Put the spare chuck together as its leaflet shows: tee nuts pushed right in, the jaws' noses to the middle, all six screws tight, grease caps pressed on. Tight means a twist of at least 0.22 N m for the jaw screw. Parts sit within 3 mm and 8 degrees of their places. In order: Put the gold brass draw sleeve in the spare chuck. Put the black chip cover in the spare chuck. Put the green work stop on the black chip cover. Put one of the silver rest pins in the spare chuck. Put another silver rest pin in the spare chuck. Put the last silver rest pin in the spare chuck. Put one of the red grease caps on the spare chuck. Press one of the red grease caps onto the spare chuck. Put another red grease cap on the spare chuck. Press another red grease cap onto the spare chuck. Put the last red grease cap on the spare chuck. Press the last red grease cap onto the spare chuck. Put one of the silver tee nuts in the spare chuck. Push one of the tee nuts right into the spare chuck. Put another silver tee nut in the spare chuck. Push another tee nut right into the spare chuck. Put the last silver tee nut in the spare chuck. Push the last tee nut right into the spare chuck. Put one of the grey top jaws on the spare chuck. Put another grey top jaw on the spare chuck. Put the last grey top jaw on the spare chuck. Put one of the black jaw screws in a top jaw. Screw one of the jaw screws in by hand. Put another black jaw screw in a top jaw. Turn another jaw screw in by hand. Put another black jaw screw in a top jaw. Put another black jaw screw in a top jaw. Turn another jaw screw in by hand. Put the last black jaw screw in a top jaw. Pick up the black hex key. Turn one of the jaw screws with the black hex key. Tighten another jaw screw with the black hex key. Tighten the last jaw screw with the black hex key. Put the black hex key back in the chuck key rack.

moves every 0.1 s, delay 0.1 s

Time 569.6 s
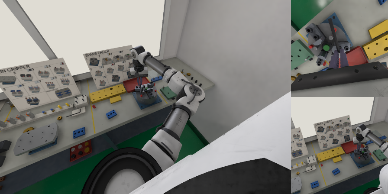C549 R490619389500600499401500489007e547576321 E474549

R501503500
R501503500
hold
hold
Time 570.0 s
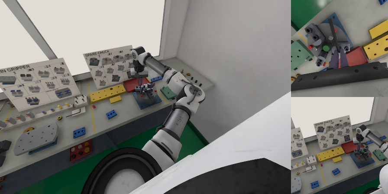C549 R490620389500600499401500489007e547577321 E474549

R500501500500510500500
R500501500500522500500
R500501500500535500500e500500500
R500501500500545500500
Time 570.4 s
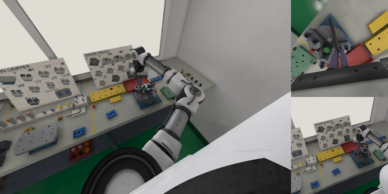C549 R490620389500600499402500518007e547578321 E474549

R501501501500550500500
R500501501500551500500
R500501501500551499500
R500501500500551500500
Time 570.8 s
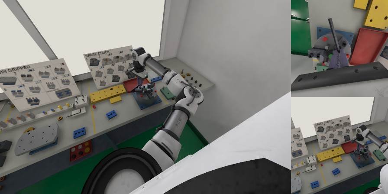C549 R490621389500600499439500579007e546580321 E474549

R500501500500551500500
R500501500500551500500
R500500501500551500500e502489499
R500500501500551500500
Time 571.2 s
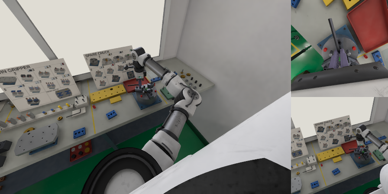C549 R489621390499600500508500600007e546581321 E474549

R501500501500551500500e501494499
R500501500500551500500
R500501500500551500500e500501500
R500500500500549500500
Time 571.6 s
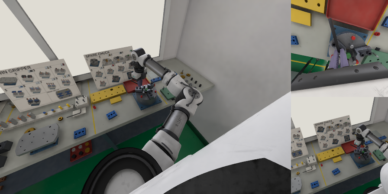C549 R490622390499600500573500568007e546581321 E474549

R500500501500541500500
R500500501500530500500e500500500
R500500500500516500500
hold
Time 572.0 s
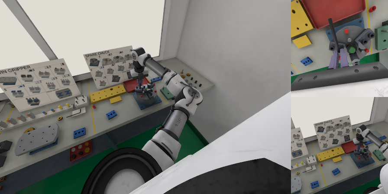C549 R490621390499600500596501529007e546580321 E474549

hold
R500500500500510500500
R500500501501523500500e501497499
R500500501500536500500e503486498
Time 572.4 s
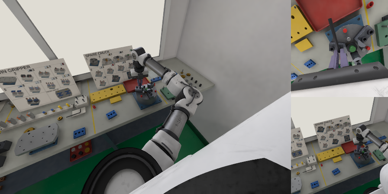C549 R490622390499600500599500513007e546580321 E474549

R500500501500546500500
R500500500500551499500
R500500500500552499500
R500500500501552500500
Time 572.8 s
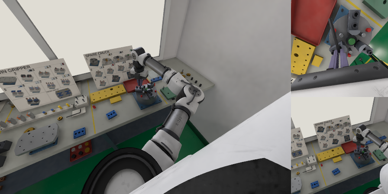C549 R490621390501600500584500446007e546578321 E474549

R501500500501552500500
R501500500500552500500
R501500501500552500500
R501500500500552500500
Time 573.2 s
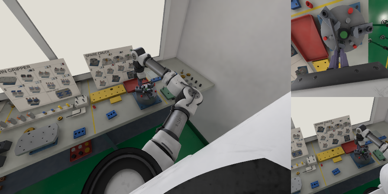C549 R491621390500600500525500403007e546581321 E474549

R501500500500550500500
R501500500500542500500
R501500500500530499500
R501500500500516499500
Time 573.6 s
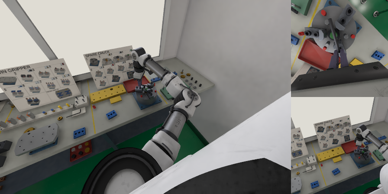C549 R491621389500600500465500406007e546584321 E474549

R501500501500506499500
hold
hold
R501500500501503500500e503493499
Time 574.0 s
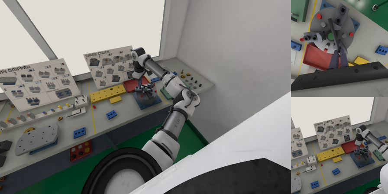C549 R491621389501600499460500408007e545584322 E474549

R501500500501507500500e504487498
R501500500500509500500
R501500501500508499500
R501500500500506499500
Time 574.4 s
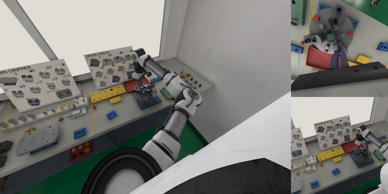C549 R491622389500600500450500414007e546582321 E474549

R501500500500504499500
R501500500500502500500
hold
hold
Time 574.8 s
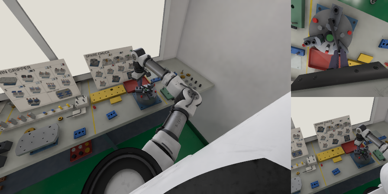C549 R491622389500600500446500416007e546583321 E474549

R501500501500497500500
R501500501500494499500
R500498500500495499500
R500495500e501493500
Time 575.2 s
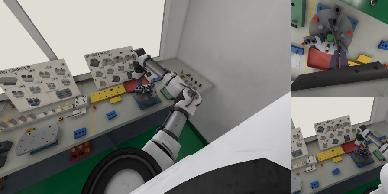C549 R491622389501600499450500413007e546582321 E474549

R500493500
R500494501e501489499
R500496501
hold
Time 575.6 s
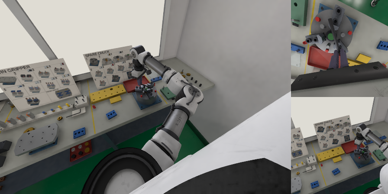C549 R491620390501600500451500413007e546578321 E474549

hold
hold
hold
hold
R500499499
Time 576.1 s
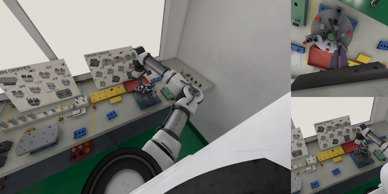C549 R491620389501600500451500413007e546579321 E474549

hold
hold
hold
R500500500500490500500
R500500500500478500500
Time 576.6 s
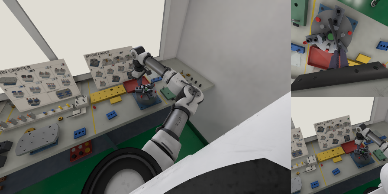C549 R491620389501600500455500411007e546579321 E474549

R500500500500464500500e501498500
R500500500500454500500
R500500500500450500500e500498500
R499499500500449501500
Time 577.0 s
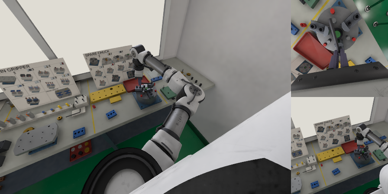C549 R491619390501600500524500403007e547578321 E474549

R500500500500449500500
R500501500500449500500
R500500500500449500500
R500500500500448500500
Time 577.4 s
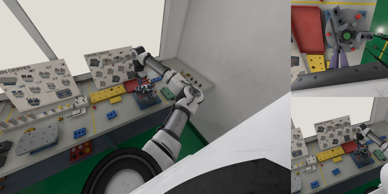C549 R490620390500600501578501437007e546579321 E474549

R500500500500448500500
R500500500500449500500
R500500500500449500500
R500500500500449500500
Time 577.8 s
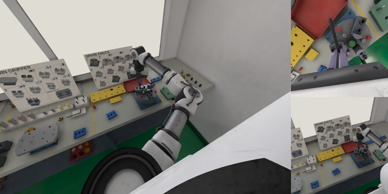C549 R490619390499600501600501507007e546580321 E474549

R500500500500449500500
R500500500500448500500
R500500500501448500500
R500500501501449500500
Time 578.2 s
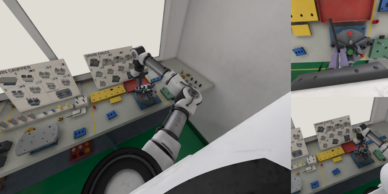C549 R489620390499600500568501573007e546581321 E474549

R500500500500449499500
R500500500500449499500
R500500500500448500500
R501500500500448500500
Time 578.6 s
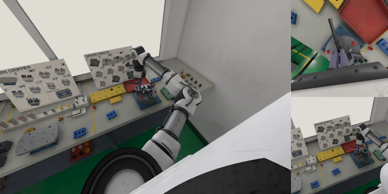C549 R489620390499600500500500600007e546581322 E474549

R500500500500449500500
R500500500500449500500
R500500500500449500500
R500500500500449500500
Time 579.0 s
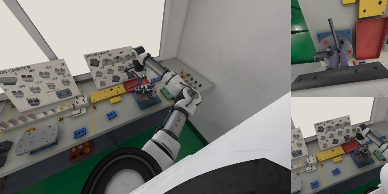C549 R490620389500600499433500574007e546582322 E474549

R500499500500448500500
R500499500500450500500
R500500500500459500500
R500500500500470501500
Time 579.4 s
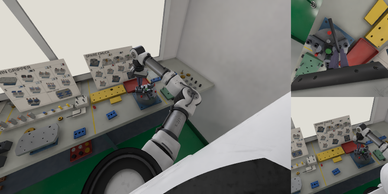C549 R490619389500600499401501514007e545582322 E474549

R500500500500484501500
R500500500500494500500
hold
hold
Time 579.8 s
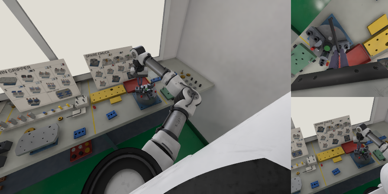C549 R490619389500600499400500499007e546582322 E474549

R500501500
R499501500
R499502500
R500502500
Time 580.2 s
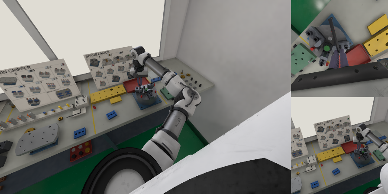C549 R490620389500600499400500499007e545582322 E474549

R500502500
R500503500
R500503500
R500503500
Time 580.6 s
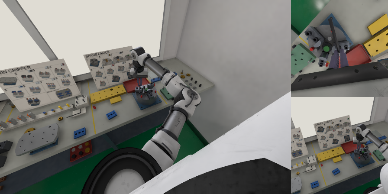C549 R490621389500600499400500499007e545583322 E474549

hold
R500503500
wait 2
R501503500
R501502500500501500500
R501502500500506500500
R501502500500511500500
R500502500499514500500
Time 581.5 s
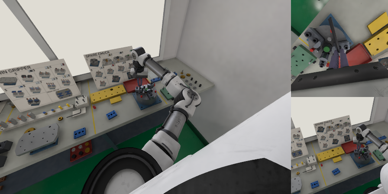C549 R490621389500600499400500507007e546584321 E474549

R500501500500514500500
R500501500500514500500
R500500500500515500500
R500500500500515500500
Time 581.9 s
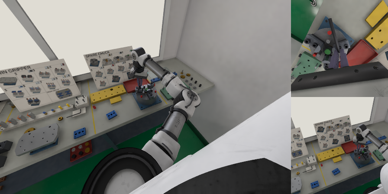C549 R490621389500600499405500531007e545585321 E474549

R500500500500514500500
R500500500500514500500
R499500500500514500500
R499500500500514500500
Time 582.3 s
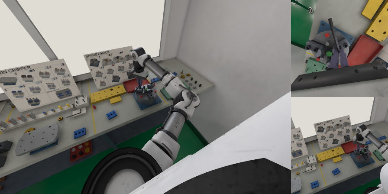C549 R490621389500600499412500547007e545586322 E474549

R500500500500513500500
R500500501500509500500
hold
hold
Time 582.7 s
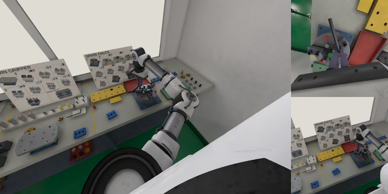C549 R489621389499600499419500558007e545586322 E474549

R500500500
R500499500
R501501500
R501503500e503495499
hold
R501502500
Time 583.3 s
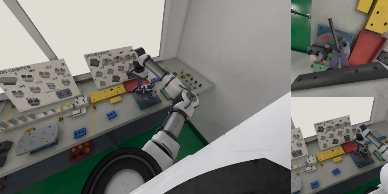C549 R490621389500600499419500558007e546584322 E474549

hold
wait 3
R501501500
R501502500
hold
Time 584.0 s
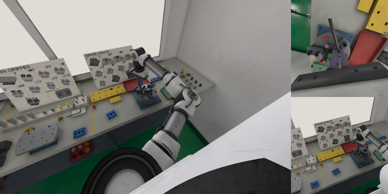C549 R490621389499600499419500558007e546584321 E474549

hold
R501503500500510499500e502490499
R501503500500523499500e504478498
R501503500500536500500e504478498
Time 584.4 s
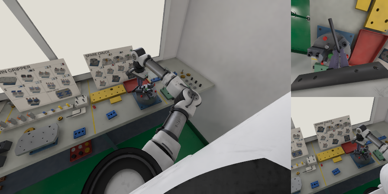C549 R490623389499600500428500570007e547581321 E474549

R501503501499546500500
R501503501499552499500e500497500
R501503501500553499500
R500503501500553499500
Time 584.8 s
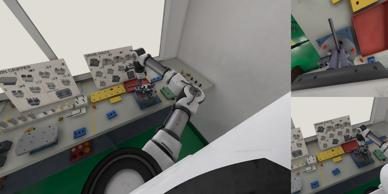C549 R490621390499600500490500600007e547577321 E474549

R500503501500553500500
R500503501500552500500
R501503501500552499500
R501503501500553499500
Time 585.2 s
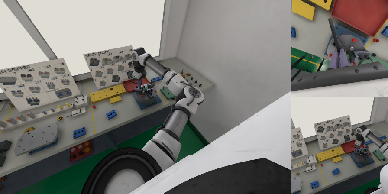C549 R490621390499600500561501579007e546580321 E474549

R501502501500551499500
R501502501500542500500
R501503501500531500500
R501503501501518499500
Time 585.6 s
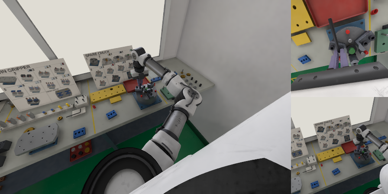C549 R490621390499600500595501531007e546582321 E474549

hold
hold
R501502501500500500500
R501502501500502500500
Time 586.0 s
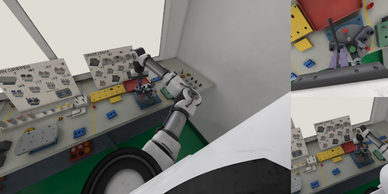C549 R490621390499600501597501525007e546582321 E474549

R501503501500511500500
R501503501500522499500
R501503501500535499500
R501502501500546499500
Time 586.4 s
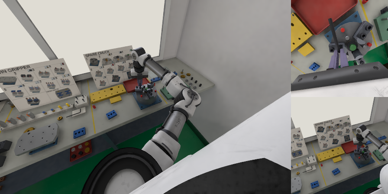C549 R490621390500600500600500496007e546584322 E474549

R501503501500552500500
R501503501501553500500
R501502501501553499500
R501502501500552499500
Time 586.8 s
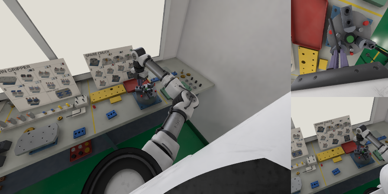C549 R491621390500600501571500429007e545588322 E474549

R501502501500552500500
R501502500500553500500
R501502500500553499500
R501502501500551499500
